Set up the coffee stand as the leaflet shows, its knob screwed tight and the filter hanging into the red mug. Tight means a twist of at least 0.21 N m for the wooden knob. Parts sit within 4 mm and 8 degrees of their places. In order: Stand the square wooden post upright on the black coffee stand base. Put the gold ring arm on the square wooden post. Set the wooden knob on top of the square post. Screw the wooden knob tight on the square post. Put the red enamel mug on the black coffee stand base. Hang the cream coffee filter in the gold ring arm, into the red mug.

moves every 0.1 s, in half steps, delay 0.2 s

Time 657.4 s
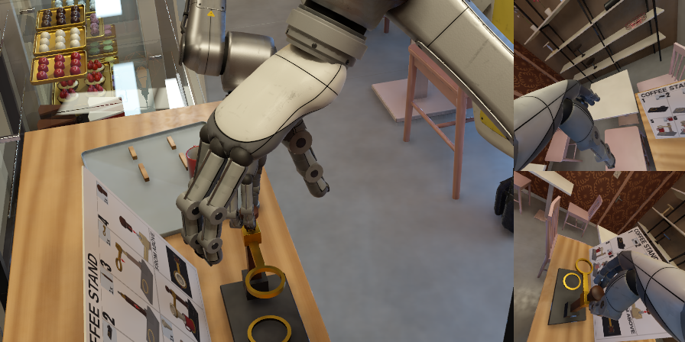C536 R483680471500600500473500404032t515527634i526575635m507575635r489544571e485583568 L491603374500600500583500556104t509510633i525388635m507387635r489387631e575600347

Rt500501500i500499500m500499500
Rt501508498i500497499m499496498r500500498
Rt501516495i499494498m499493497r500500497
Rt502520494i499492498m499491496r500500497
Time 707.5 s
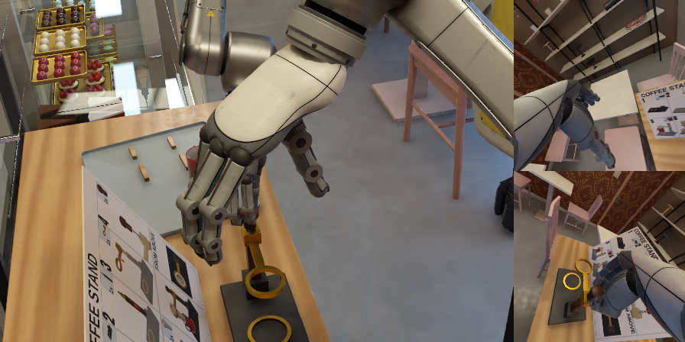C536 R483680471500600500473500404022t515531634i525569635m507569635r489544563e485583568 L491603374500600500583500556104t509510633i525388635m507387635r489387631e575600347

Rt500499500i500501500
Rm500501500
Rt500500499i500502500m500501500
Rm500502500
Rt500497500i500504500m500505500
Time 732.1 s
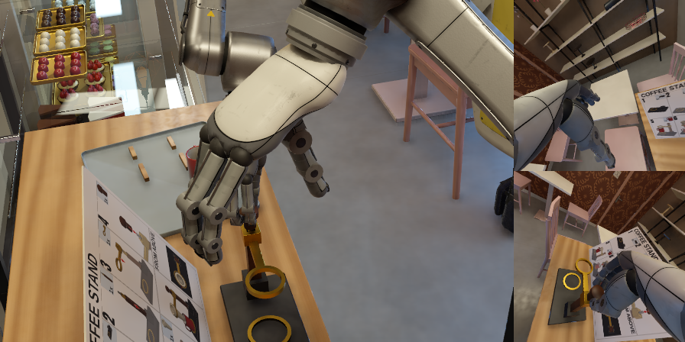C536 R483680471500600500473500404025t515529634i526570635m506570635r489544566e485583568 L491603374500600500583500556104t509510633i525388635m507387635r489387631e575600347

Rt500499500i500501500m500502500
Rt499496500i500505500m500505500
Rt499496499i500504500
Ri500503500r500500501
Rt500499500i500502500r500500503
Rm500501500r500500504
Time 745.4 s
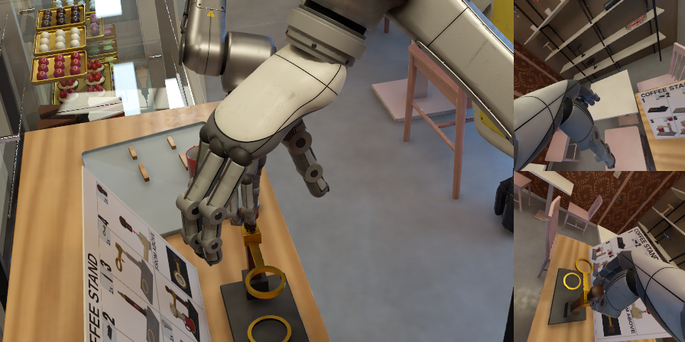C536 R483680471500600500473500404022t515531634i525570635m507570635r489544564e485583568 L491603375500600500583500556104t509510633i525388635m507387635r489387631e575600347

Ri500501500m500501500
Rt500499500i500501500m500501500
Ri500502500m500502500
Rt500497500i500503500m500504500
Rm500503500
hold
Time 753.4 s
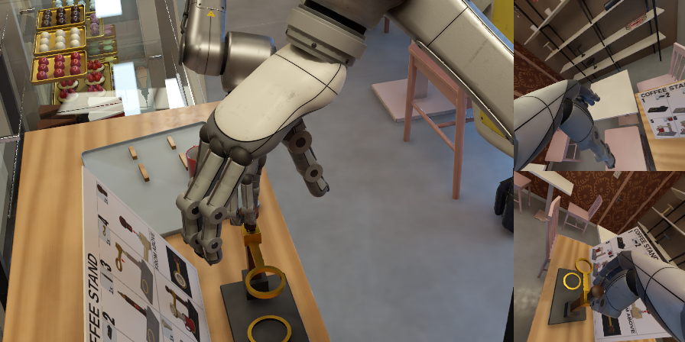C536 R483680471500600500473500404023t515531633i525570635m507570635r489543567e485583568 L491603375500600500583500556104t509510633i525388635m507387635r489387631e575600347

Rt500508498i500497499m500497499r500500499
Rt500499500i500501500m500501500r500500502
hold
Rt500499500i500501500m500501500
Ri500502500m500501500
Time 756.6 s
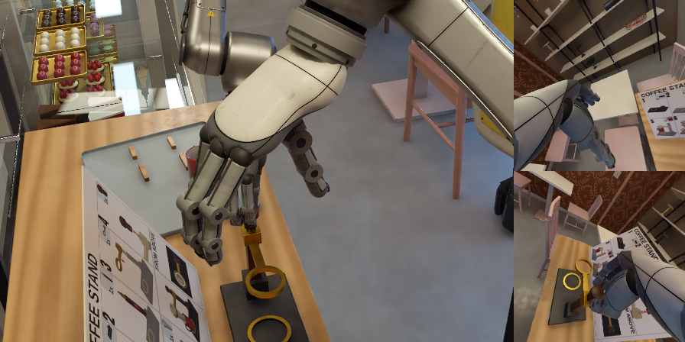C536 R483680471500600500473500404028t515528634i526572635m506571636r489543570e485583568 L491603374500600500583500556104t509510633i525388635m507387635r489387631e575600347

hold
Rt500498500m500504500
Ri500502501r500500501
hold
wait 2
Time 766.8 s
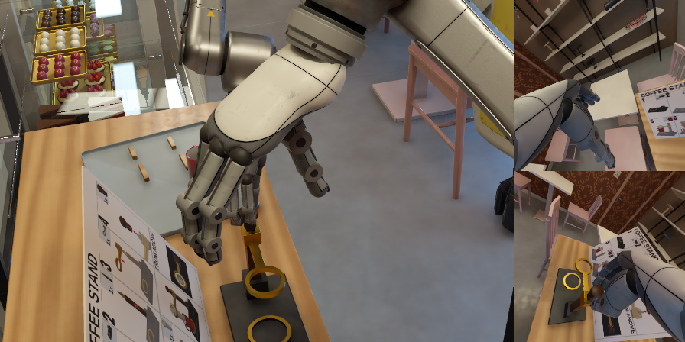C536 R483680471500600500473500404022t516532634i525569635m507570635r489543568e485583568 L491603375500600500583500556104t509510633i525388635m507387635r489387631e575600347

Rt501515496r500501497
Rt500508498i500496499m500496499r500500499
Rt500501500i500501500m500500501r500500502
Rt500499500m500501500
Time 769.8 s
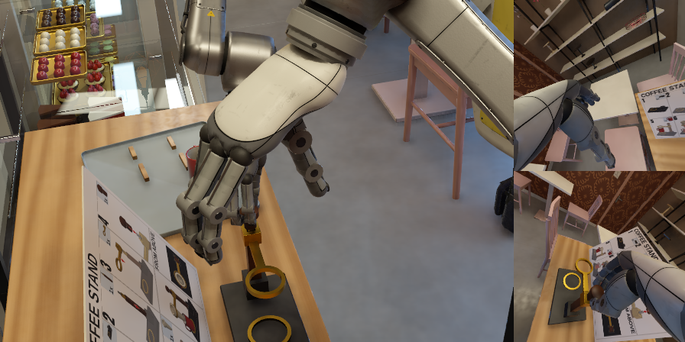C536 R483680471500600500473500404022t515531634i525570634m507569635r489544567e485583568 L491603375500600500583500556104t509510633i525388635m507387635r489387631e575600347

Rt500508498i500497499m500496498r500500499
Rt500501500i500501500m500501500r500500502
Rt500499500
Ri500501500m500501500
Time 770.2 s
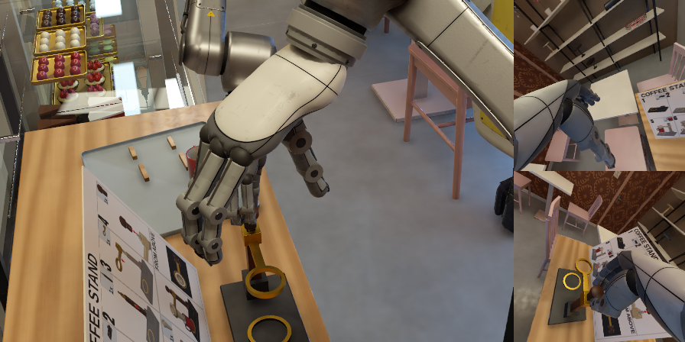C536 R483680471500600500473500404023t515531634i526569635m507569635r489544564e485583568 L491603375500600500583500556104t509510633i525388635m507387635r489387631e575600347

Ri500501500m500501500
Rt500499500i500502500m500502500
Rt500497500i500504500m500504500
Rt499496500i500502500
Rt500498500
Rt500499500i500501500m500502500r500500502
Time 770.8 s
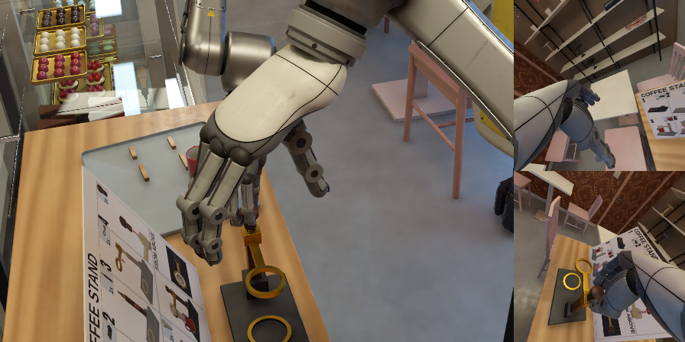C536 R483680471500600500473500404030t515527634i525573635m507573635r489544566e485583568 L491603374500600500583500556104t509510633i525388635m507387635r489387631e575600347

Ri500502501m500502500r500499504
Rt500499500
Ri500502500r500500503
Ri500501500
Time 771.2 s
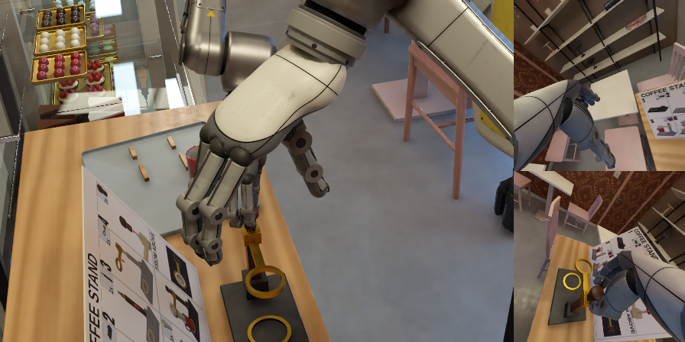C536 R483680471500600500473500404034t514526634i526575635m507576635r489543569e485583568 L491603374500600500583500556104t509510633i525388635m507387635r489387631e575600347

Rt501504500i500496500m500496500
Rm500495500
Rt501504500i500495500m500495500
Rt501504500i500496500m500495500
Ri500497500
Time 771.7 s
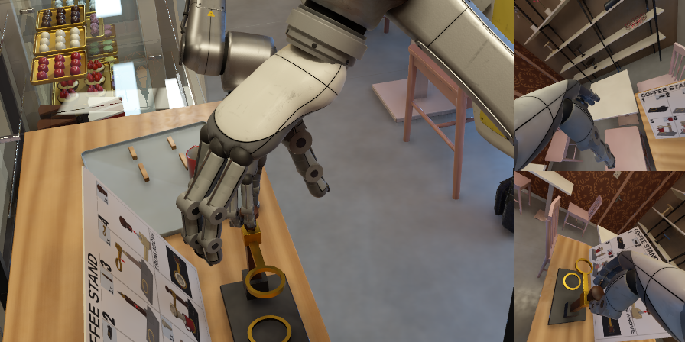C536 R483680471500600500473500404028t515528634i526572635m507573635r489544571e485583568 L491603374500600500583500556104t509510633i525388635m507387635r489387631e575600347

Rt500505499i500498499m500498499
Rt501514496i499494498m500494497r500500497
Rt502521493i499491497m500490495
Rt502520493r500500497
Rt502521493i498489497m499489496r500500497
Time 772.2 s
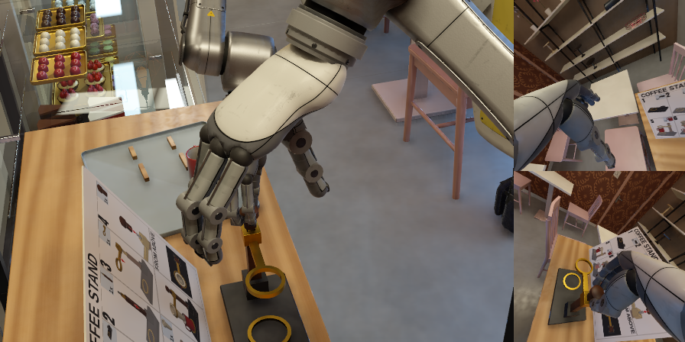C536 R483680471500600500473500404023t515530634i526569635m507570635r489544570e485583568 L491603375500600500583500556104t509510633i525388635m507387635r489387631e575600347

Rt502521493r500500497
Rt502521493r500500497
Rt501518495i499491498m500491497r500501497
Rt500509498i500496499m500496499r500500499
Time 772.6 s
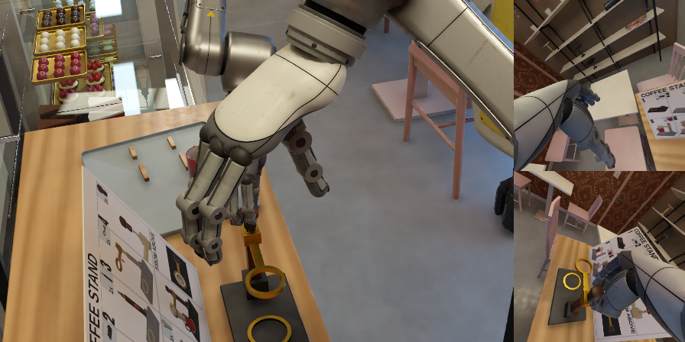C536 R483680471500600500473500404022t515531633i525569635m506569635r489544565e485583568 L491603374500600500583500556104t509510633i525388635m507387635r489387631e575600347

Rt500501500i500500499m501500500r500500502
Rt500500499i500501500m500501500
Rt500500499
Rt500500499i500501500m500501499
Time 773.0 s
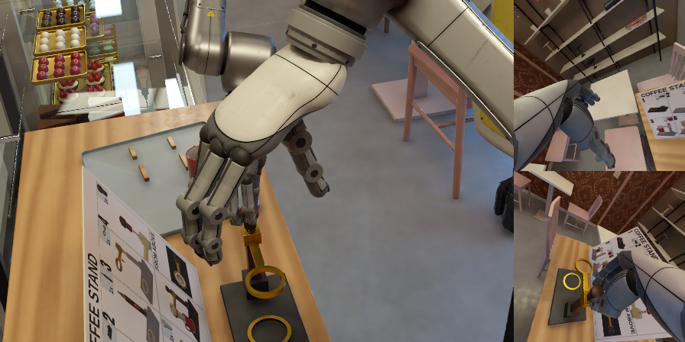C536 R483680471500600500473500404025t515529634i526570635m507570635r489544566e485583568 L491603374500600500583500556104t509510633i525388635m507387635r489387631e575600347

Rt500499500i500501500
Rt499496500i500505500m500505500
hold
hold
Ri500502500m500502500r500499503
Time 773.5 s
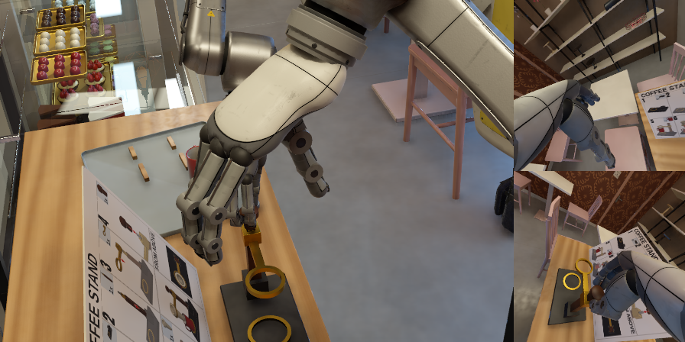C536 R483680471500600500473500404030t515527633i526573635m507573635r489544566e485583568 L491603374500600500583500556104t509510633i525388635m507387635r489387631e575600347

Rt500500501r500499504
Rr500500504
Ri500501500
hold
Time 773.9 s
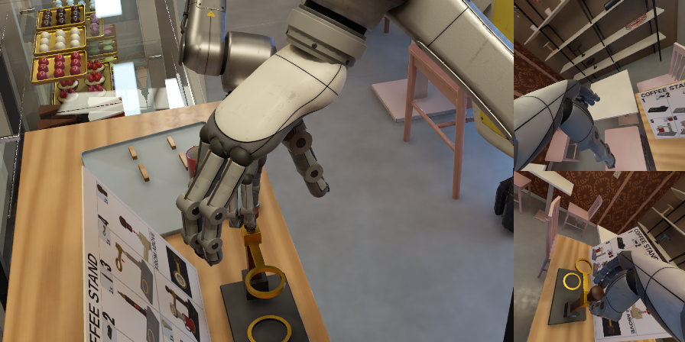C536 R483680471500600500473500404035t514525634i526576635m507576635r489543570e485583568 L491603374500600500583500556104t509510633i525388635m507387635r489387631e575600347

Rt501503500i500497500m500497500r500500501
Rt501505500i500496500m500496500
Rt501505500i500496500m500496500
Rt501504500i500496500m500496500
Rt500501500i499500500m500501500
Rt500506498i499498499m500499499r500500499
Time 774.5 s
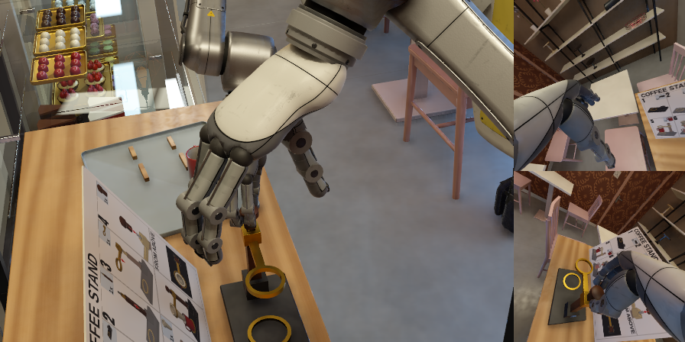C536 R483680471500600500473500404028t515529634i526573635m507573635r489543571e485583568 L491603375500600500583500556104t509510633i525388635m507387635r489387631e575600347

Rt501515496i499495499m500495498r500500497
Rt502523492i499490497m500490496
Rt502522493r500500497
Rt502522493i499489497m500490497r500500497
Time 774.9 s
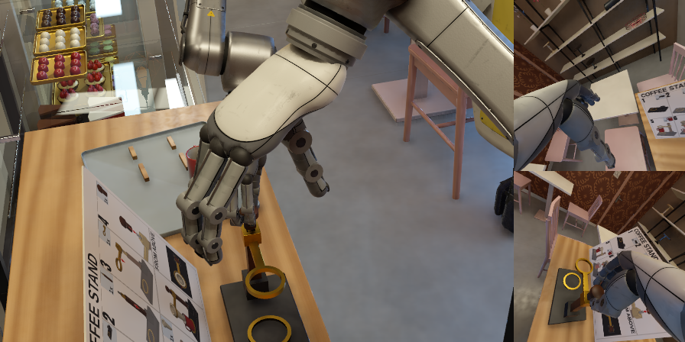C536 R483680471500600500473500404023t515532634i525570635m507571634r489544570e485583568 L491603375500600500583500556104t509510633i525388635m507387635r489387631e575600347

Rt502522493i499490497r500500497
Rt502522493r500500497
Rt502522493r500501497
Rt502522493r500501497
Rt502521493m499491497r500501497
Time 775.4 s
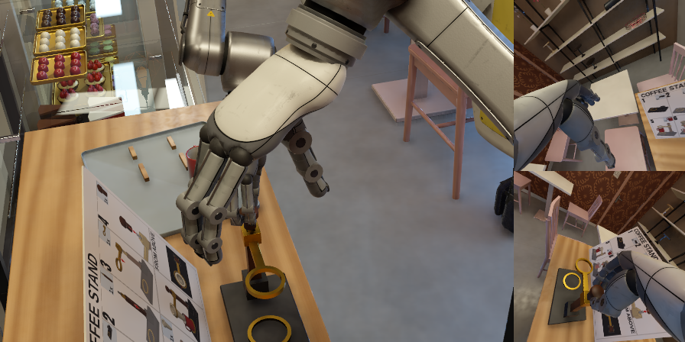C536 R483680471500600500473500404022t516532634i526569635m507570634r489544565e485583568 L491603375500600500583500556104t509510633i525388635m507387635r489387631e575600347

Rt501511497i499495499m500496499r500500499
Rt500501500i500499500m501500500r500499502
Rt500499500i500501500m500501500
Rm500501500
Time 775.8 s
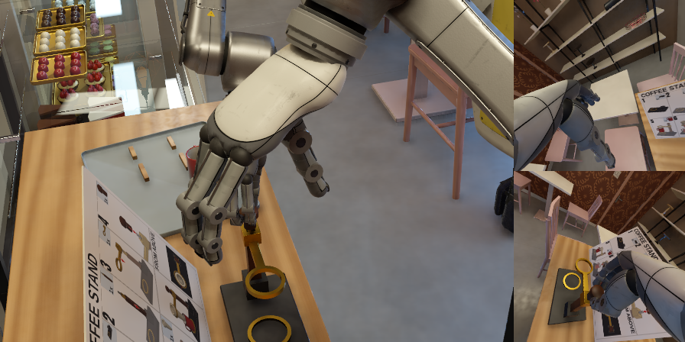C536 R483680471500600500473500404023t515531634i526570635m507570635r489544563e485583568 L491603375500600500583500556104t509510633i525388635m507387635r489387631e576600347

Rt500500499i500501500m500501500
Ri500502500m500501500
Rt500497500i500504500m500504500
Ri500503500
Rt500497500
Ri500501500r500500502
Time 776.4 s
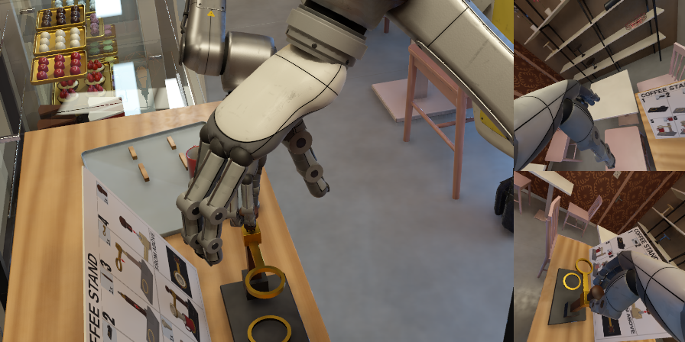C536 R483680471500600500473500404031t515527634i526574635m507575635r489544564e485583568 L491603374500600500583500556104t509510633i525388635m507387635r489387631e575600347

Ri500502500m500501500r500500504
Rt500499500r500500505
Rr500500504
Rt500499501r500500503
Rt500502501i500498501m500497501
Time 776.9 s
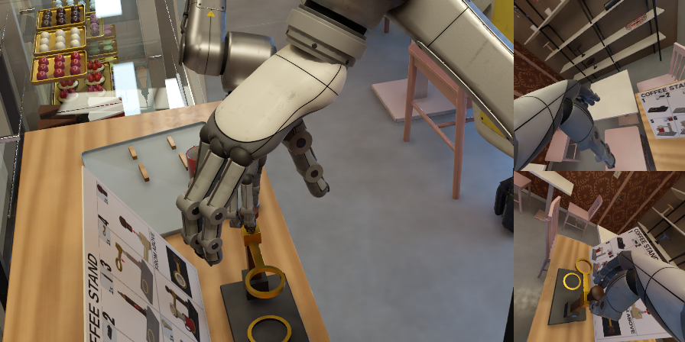C536 R483680471500600500473500404034t515526633i526576635m507576635r489544568e485583568 L491603374500600500583500556104t509510633i525388635m507387635r489387631e575600347

Rt501504500i500497500m500496500
Rt501505500i500496500m500495500
Rt501505500i500495500m500495500
hold
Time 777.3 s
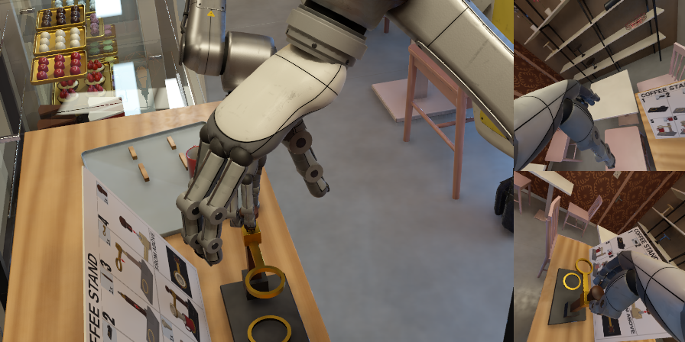C536 R483680471500600500473500404029t515528634i526573635m507572635r489544571e485583568 L491603374500600500583500556104t509510633i525388635m507387635r489387631e575600347

Rt500503499i500499500m500499499
Rt501511497i499497499m500495498r500500498
Rt501518494i499494497m499492496r500500497
Rt501518495i499493498r500500497
Rt501514496i499495498m500493497r500500497
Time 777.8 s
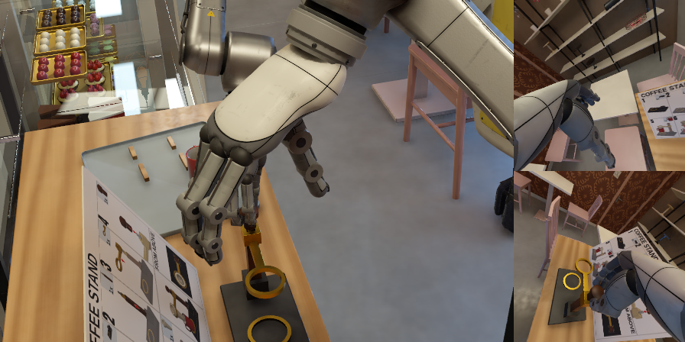C536 R483680471500600500473500404024t515531634i526570635m507570635r489544570e485583568 L491603375500600500583500556104t509510633i525388635m507387635r489387631e575600347

Rt501513496r500500497
Rt500514496r500500497
Rt500514496i499495499r500500497
Rt500507498i500497499m500497499r500500499
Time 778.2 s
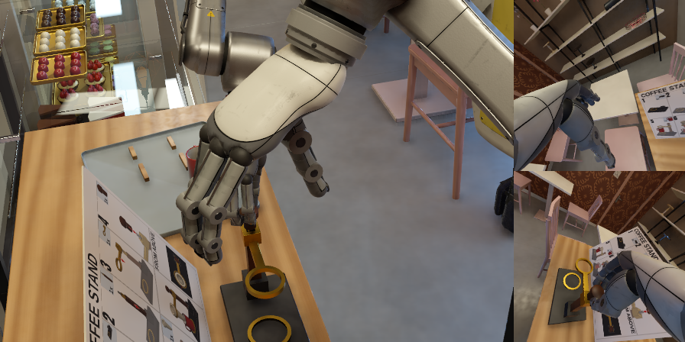C536 R483680471500600500473500404022t515531634i525570634m507570635r489544566e485583568 L491603375500600500583500556104t509510633i525388635m507387635r489387631e575600347

Rt500501500i501500500m499500500r500500502
Rt500499500i500501500m500501500
hold
Rt500499500i499501500m500501500
Ri500502500m500501500
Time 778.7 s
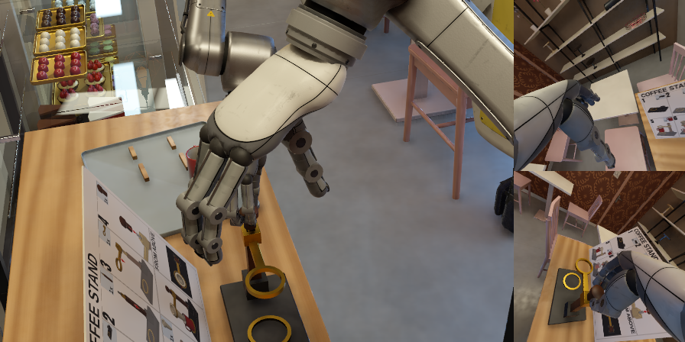C536 R483680471500600500473500404026t515529634i526571635m507571635r489544567e485583568 L491603374500600500583500556104t509510633i525388635m507387635r489387631e575600347

Rt500497500i500503500m500504500
Rm500503500
hold
Rt500499500i500502500m500502500r500500502
Rt500499500r500500503
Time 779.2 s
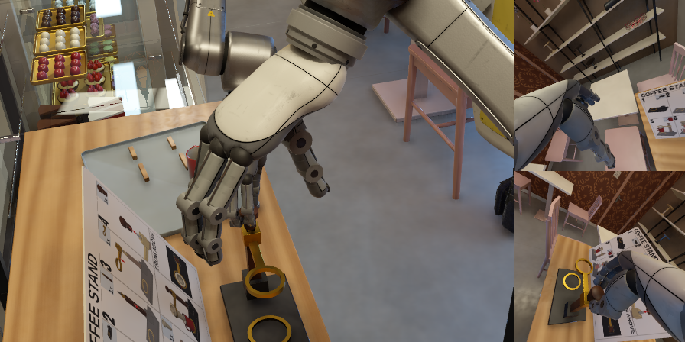C536 R483680471500600500473500404032t515526634i525574635m507575635r489544567e485583568 L491603374500600500583500556104t509510633i525388635m507387635r489387631e575600347

Rr500500504
Rt500499500i500501500
hold
Rt500503501i500499501m500497501r500500501
Rt501504501i500497501m500496501
Rt501505500m500495500
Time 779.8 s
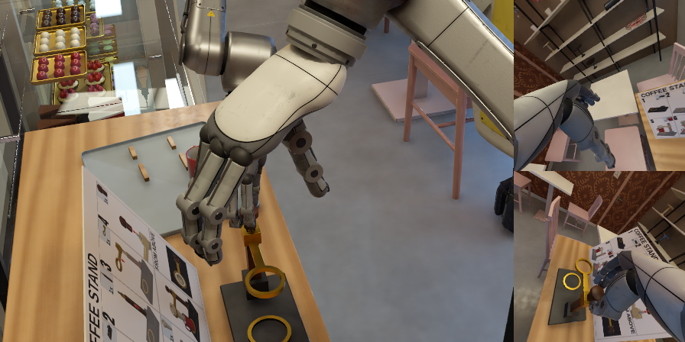C536 R483680471500600500473500404035t514525634i525576635m507576635r489544571e485583568 L491603374500600500583500556104t509510633i525388635m507387635r489387631e575600347

Rt501505500i500495500m500495500
Rt500504499i500498499m500498499
Rt501511497i499496499m500496498r500500498
Rt502518495i499493498m500492497r500500497
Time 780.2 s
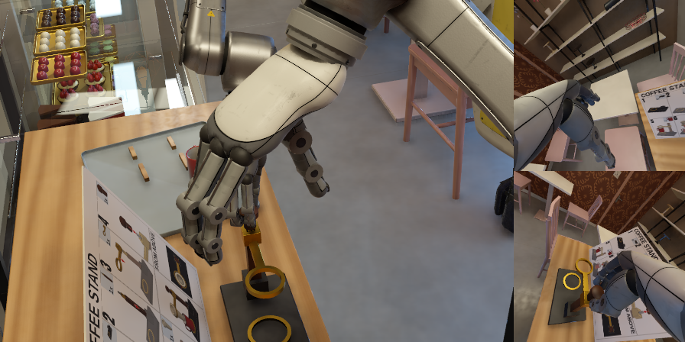C536 R483680471500600500473500404026t515530635i525571636m507571636r489544571e485583568 L491603375500600500583500556104t509510633i525388635m507387635r489387631e575600347

Rt502519494i499492498m500491497r500500497
Rt501516495r500500497
Rt501515495i499494498m499493497r500500497
Rt501514496r500500497
Rt501514497i499495499m500493498r500500497
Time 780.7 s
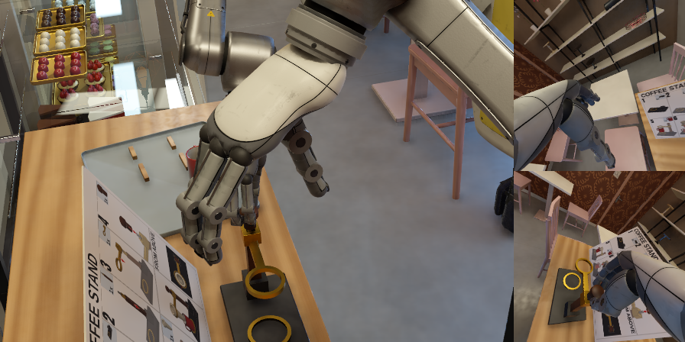C536 R483680471500600500473500404022t516532634i525570635m507570635r489544568e485583568 L491603375500600500583500556104t509510633i525388635m507387635r489387631e575600347

Rt501515496r500501497
Rt500508498i500497499m500497499r500500499
Rt500500499i500500499m499500500r500500502
Rt500499500
